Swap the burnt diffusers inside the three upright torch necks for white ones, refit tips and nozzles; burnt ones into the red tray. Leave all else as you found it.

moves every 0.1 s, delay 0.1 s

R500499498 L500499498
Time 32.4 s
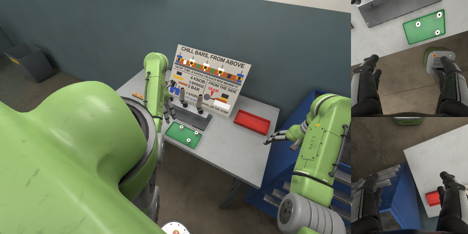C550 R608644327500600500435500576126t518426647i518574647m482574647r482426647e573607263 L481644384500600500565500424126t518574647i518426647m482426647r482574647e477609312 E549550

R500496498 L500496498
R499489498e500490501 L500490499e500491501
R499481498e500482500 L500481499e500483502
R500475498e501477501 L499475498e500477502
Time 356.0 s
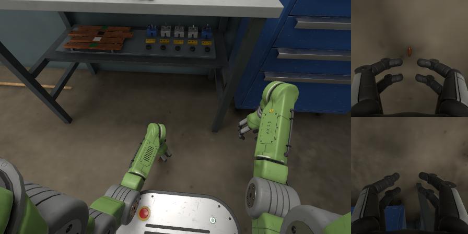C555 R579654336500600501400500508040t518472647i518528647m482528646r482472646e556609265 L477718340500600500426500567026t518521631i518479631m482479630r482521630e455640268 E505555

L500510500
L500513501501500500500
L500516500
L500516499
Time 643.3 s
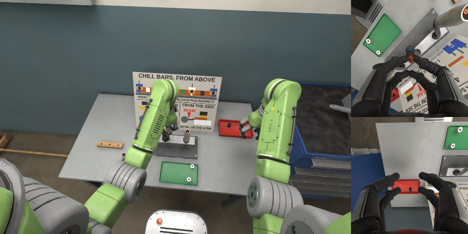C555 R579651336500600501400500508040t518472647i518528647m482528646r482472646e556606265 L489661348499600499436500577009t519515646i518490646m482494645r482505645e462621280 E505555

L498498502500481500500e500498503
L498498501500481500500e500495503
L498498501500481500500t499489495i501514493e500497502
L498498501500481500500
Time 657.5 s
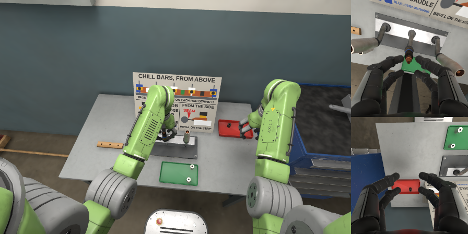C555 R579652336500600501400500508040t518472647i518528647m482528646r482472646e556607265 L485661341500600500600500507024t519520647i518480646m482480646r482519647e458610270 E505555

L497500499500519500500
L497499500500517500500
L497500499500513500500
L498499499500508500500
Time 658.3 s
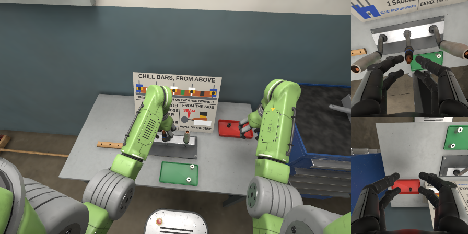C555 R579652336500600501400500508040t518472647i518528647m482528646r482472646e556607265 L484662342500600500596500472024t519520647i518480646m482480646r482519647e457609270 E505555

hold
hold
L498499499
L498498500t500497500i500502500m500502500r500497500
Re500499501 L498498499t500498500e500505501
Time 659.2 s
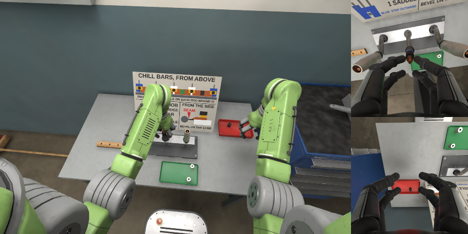C555 R579651336500600501400500508040t518472647i518528647m482528646r482472646e556606265 L483660342500600500596500472015t519515646i518485645m482485645r482514646e457609270 E505555

Lt500497501i500503501m500503501r500497501
Lm500502501r500497501
Lt500495500i500504500m500504500r500495500
Lt500500499i500501500m500505500r500494500
Lt500501499r500494500
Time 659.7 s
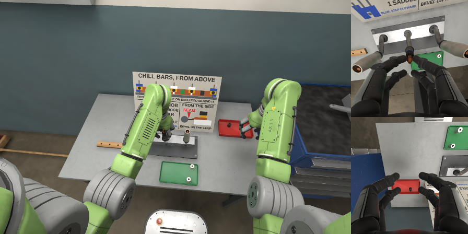C555 R579651336500600501400500508040t518472647i518528647m482528646r482472646e556606265 L483660342500600500596500472011t519513647i518486647m482488646r482511647e457609270 E505555

Lm500504501r500495500
Lm500505500r500496500
Lm500505500
Lt500496499i500506498m500505497r500494497
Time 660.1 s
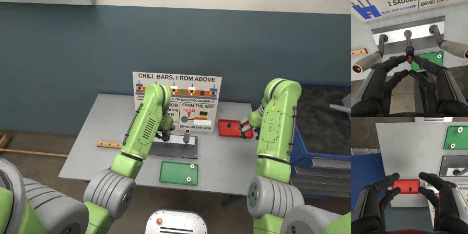C555 R579651336500600501400500508040t518472647i518528647m482528646r482472646e556606265 L483660342500600500596500472013t519515646i518486647m482492647r482506647e457609270 E505555

Lt500493497i500512495m500510494r500489494
Lt500490496i500515494m500513493r500485492
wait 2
Lt500496498i500507497m500507497r500493497
Lt500501500i500499500m500501500r500500501
Lm500499500r500501500
Lt500501500i500498500m500498500r500501500
Lt500502500i500498500m500498500r500502499
Lt500503500i500498500m500497500r500503500
Li500498500m500497500r500504500
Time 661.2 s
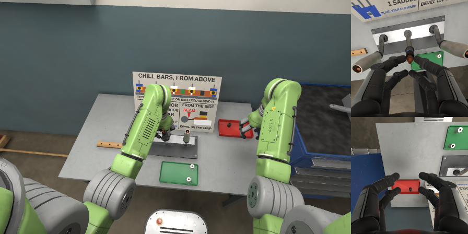C555 R579651336500600501400500508040t518472647i518528647m482528646r482472646e556606265 L483660342500600500596500472015t519516646i518485647m482490647r482507646e457609270 E505555

Lt500501500m500494500r500509500
Lt500499500r500508500
Li500499500m500496500
Lr500503500
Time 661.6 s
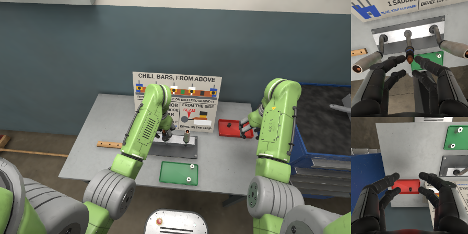C555 R579651336500600501400500508040t518472647i518528647m482528646r482472646e556606265 L483660342500600500596500472018t519517646i518484647m482485647r482515647e457609270 E505555

L499499498
Lm500499500
hold
L500500499
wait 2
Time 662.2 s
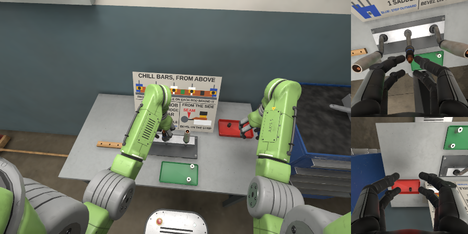C555 R579651336500600501400500508040t518472647i518528647m482528646r482472646e556606265 L483661341500600500596500472018t519517646i518483647m482483647r482517647e457609270 E505555

hold
Lt500496500i500505500m500505500r500495500
hold
Lt500496500i500505500m500505500r500495500
Lt500501500i500501500m500505500r500495500
Lm500505500r500495500
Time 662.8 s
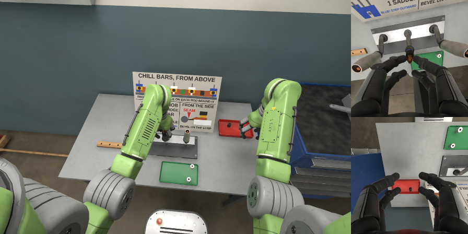C555 R579651336500600501400500508040t518472647i518528647m482528646r482472646e556606265 L483661341500600500596500472012t519514647i518486647m482487647r482512647e457609270 E505555

Lm500505500r500495500
Lm500505500r500495500
Lt500498499i500505498m500503498r500497498
Lt500494498i500511496m500508496r500493496
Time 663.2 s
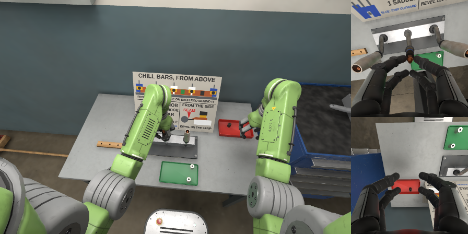C555 R579651336500600501400500508040t518472647i518528647m482528646r482472646e556606265 L483661341500600500596500472013t519515646i518486647m482493647r482507647e457609270 E505555

Lt500491496i500515493m500512493r500488493
Lt500491497i500515494m500512494r500488494
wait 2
L500499499501496500500
L501499499501491500500
L502499498500486500500
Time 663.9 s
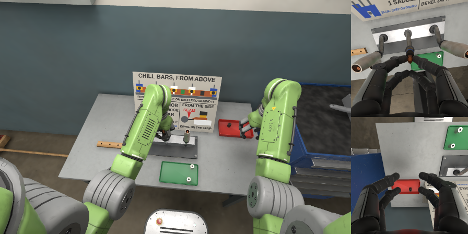C555 R579651336500600501400500508040t518472647i518528647m482528646r482472646e556606265 L483661341500600500597500474009t519513646i518488646m482494645r482506645e457610270 E505555

L503499498500483500500
L503499499500481500500
L503499499500481499500
L503499499500481500500
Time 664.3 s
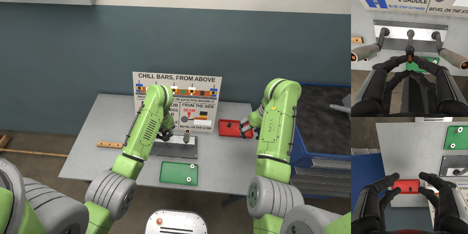C555 R579651336500600501400500508040t518472647i518528647m482528646r482472646e556606265 L485661341499600500600501499009t519513646i518488647m482494645r482506645e458611270 E505555

L503499499500481500500
L503499499500481500500
L503499499500481500500
L503499500500481500500
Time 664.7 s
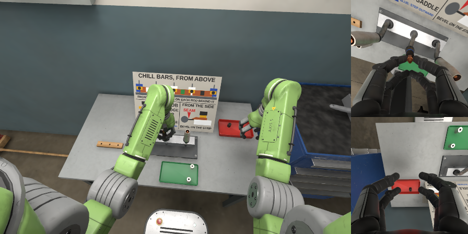C555 R579651336500600501400500508040t518472647i518528647m482528646r482472646e556606265 L486661341500600500596500528009t519513646i518488647m482494645r482506645e458613271 E505555

L502499500501481500500
L502499500501481500500
L502499500500481500500
L502499500500482500500
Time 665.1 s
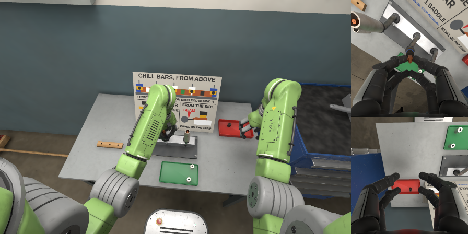C555 R579651336500600501400500508040t518472647i518528647m482528646r482472646e556606265 L487660342499600500584500554009t519513646i518488647m482494645r482506645e459614272 E505555

L502499501500481500500
L502499501500481500500
L502499501500481500500
L502499501500481500500
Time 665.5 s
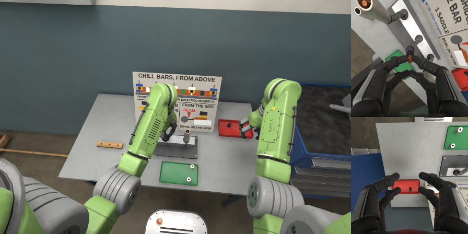C555 R579651336500600501400500508040t518472647i518528647m482528646r482472646e556606264 L488660342499600500565500576009t519513646i518489647m482494645r482506645e460615273 E505555

L501498502500481500500
L501498502500481500500
L501498502501481500500
L501499502501481500500
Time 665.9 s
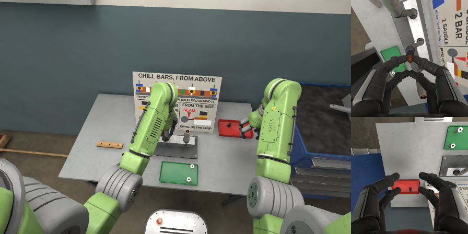C555 R579651336500600501400500508040t518472647i518528647m482528646r482472646e556606264 L489660344499600499540501592009t519513646i518488647m482494645r482506645e460617275 E505555

L501499502500481500500
L500499502500481500500
L500499502500482500500
L500499502500482500500
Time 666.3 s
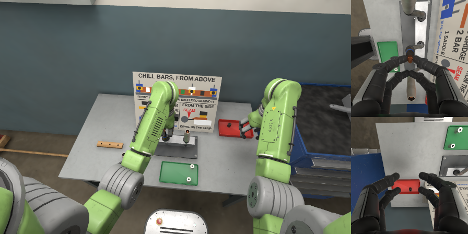C555 R579651336500600501400500508040t518472647i518528647m482528646r482472646e556606265 L490660345500600500512500599009t519513646i518488647m482494645r482506645e461618276 E505555

L500499502500481500500
L499498502501481500500
L499499502501481500500
L499499503500481500500
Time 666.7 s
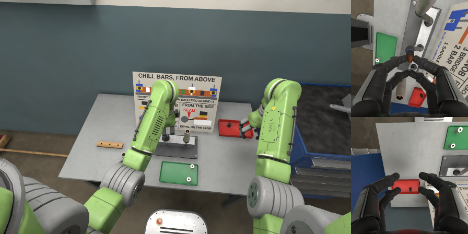C555 R579651336500600501400500508040t518472647i518528647m482528646r482472646e556606264 L490660346500600500483500599009t519513646i518488647m482494645r482506645e461619278 E505555

L499498502500481500500
L499499502500481500500
L499499502500481500500
L498499502500481500500
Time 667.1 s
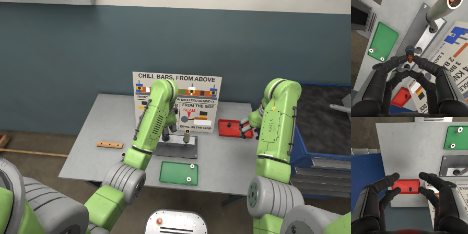C555 R579651336500600501400500508040t518472647i518528647m482528646r482472646e556606265 L489660348500600500455500589009t519513646i518488647m482494645r482506645e462621279 E505555

L498499502500481500500e500498503
L498498502500481500500e500495502
L498499502500481500500e500496502
Re500503502 L498499502500481500500
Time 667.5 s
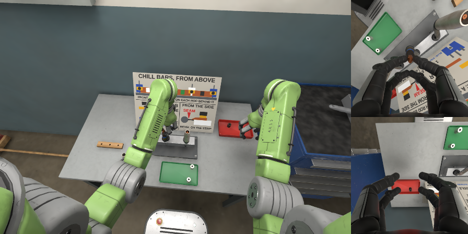C555 R579652336500600501400500508040t518472647i518528647m482528646r482472646e556606264 L489661349500600499431500573009t519513646i518488647m482494645r482506645e462621280 E505555

L497498501500481500500
L497498501500482500500e500498502
L497499501500481500500e499496501
L497499501500481500500
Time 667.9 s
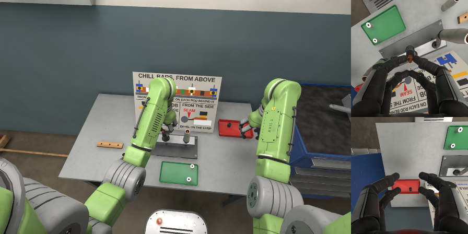C555 R579652336500600501400500508040t518472647i518528647m482528646r482472646e556606265 L488661350500600499413501550009t519513646i518488647m482494645r482506645e461621281 E505555

L496499501500481500500
L496499501500481501500e499499501
L496499500500481501500e499498500
L496499500500481500500e499500500
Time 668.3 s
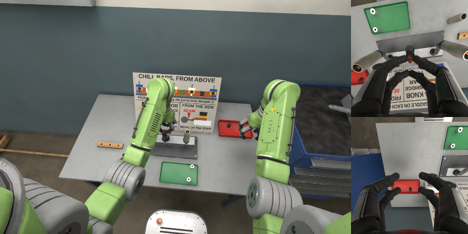C555 R579652336500600501400500508040t518472647i518528647m482528646r482472646e556607265 L486662351500600499403500523009t519513646i518488647m482494645r482506645e461622281 E505555

L497499500500481500500
L497499499500482500500
L497499499500482500500
L497499499500481500500
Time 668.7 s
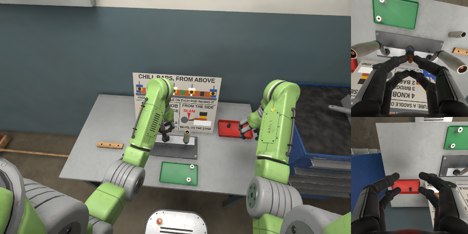C555 R579653336500600501400500508040t518472647i518528647m482528646r482472646e556607265 L485662351500600499400500494009t519514646i518489647m482494645r482506645e461622281 E505555

L497499499500481500500
L496499499500481500500
L496499499500481500500t500490496i500513495
L497499498500481500500
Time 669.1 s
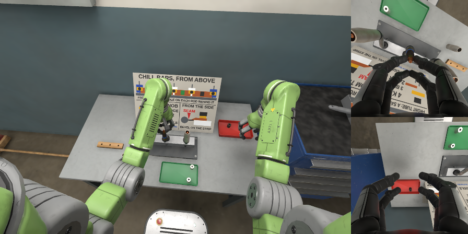C555 R579653336500600501400500508040t518472647i518528647m482528646r482472646e556607265 L484662351500600499406500466009t519514646i518489647m482494645r482506645e460624281 E505555

L497499498500481500500
L497499498500481500500
L497499497500481500500
L497499497500481500500
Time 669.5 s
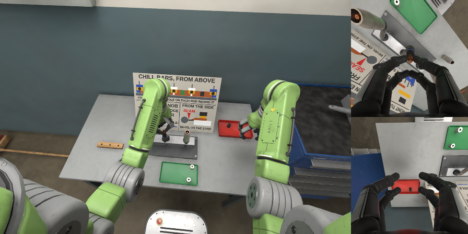C555 R579653336500600501400500508040t518472647i518528647m482528646r482472646e556607264 L482662350500600499420500440009t519514646i518489647m482494645r482506645e460625281 E505555

L497500497500481500500
L498500497500481500500
L498499497500481500500
L498499497500481500500
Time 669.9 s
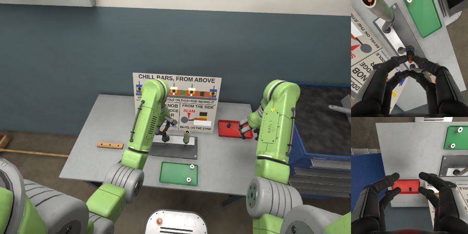C555 R579653336500600501400500508040t518472647i518528647m482528646r482472646e556607264 L481662349500600500441500419009t519514646i518489647m482494645r482506645e459627280 E505555

L498499497500481500500
L498499497500481500500
L498499496500481500500
L498500496500481500500
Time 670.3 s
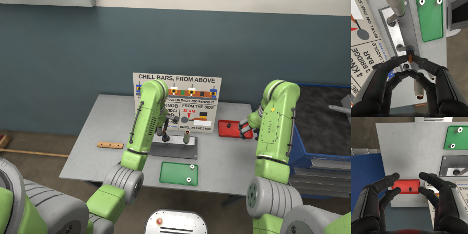C555 R579653336500600501400500508040t518472647i518528647m482528646r482472646e556607265 L481662348500600500467500406009t519514646i518489647m482494645r482506645e459627279 E505555

L499500496500481500500
L499500496500481500500
L499499496500481500500
L500499496500481500500
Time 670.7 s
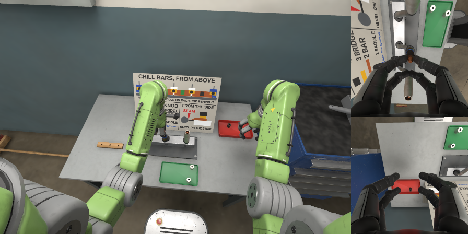C555 R579653336500600501400500508040t518472647i518528647m482528646r482472646e556607264 L480662347500600500495500400009t519514646i518489647m482494645r482506645e459627278 E505555

L500500495500481500500
L500500495500481500500
L500499496500482500500
L500499496500485500500
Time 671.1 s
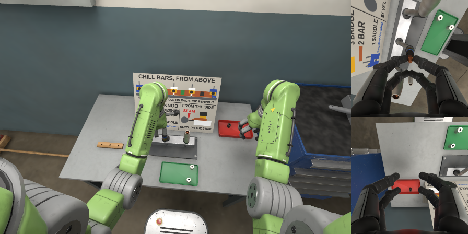C555 R579653336500600501400500508040t518472647i518528647m482528646r482472646e556607264 L480662345500600500524500403009t519514646i518489647m482494645r482506645e458627276 E505555

L500499497500489500500
Le498491496
Le498490496
L499500499500500500500
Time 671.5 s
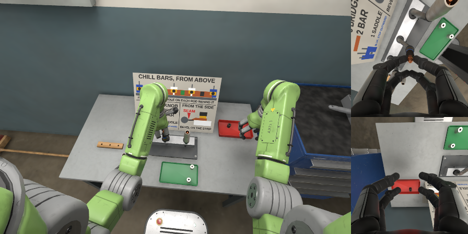C555 R579653336500600501400500508040t518472647i518528647m482528646r482472646e556607264 L480662344500600500540500408009t519514646i518489647m482494645r482506645e458627276 E505555

Le498491496
Le498491496
hold
L500499499
Le499491496
